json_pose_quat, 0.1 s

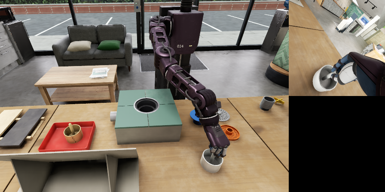R 696 -31 73, 0 0 -100, 93 37 0, 4, tips 13 30 104, 20 45 105, 5 48 105, -9 34 52, -17 33 47. Base. Camera 1027 -313 567, -82 6 -57, 8 100 -1
{"arm": {"position": [0.696, -0.031, 0.073], "rotation": [0.000, 0.559, 0.829, -0.001], "gripper": 0.004, "thumb": [0.013, 0.030, 0.104], "index": [0.020, 0.045, 0.105], "middle": [0.005, 0.048, 0.105], "ring": [-0.009, 0.034, 0.052], "little": [-0.017, 0.033, 0.047]}, "base": [0.000, 0.000, 0.000]}

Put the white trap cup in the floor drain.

{"arm": {"gripper": 0.000, "thumb": [0.014, 0.042, 0.100], "index": [0.018, 0.039, 0.103], "middle": [0.004, 0.042, 0.103], "ring": [-0.009, 0.034, 0.051], "little": [-0.017, 0.033, 0.045]}}
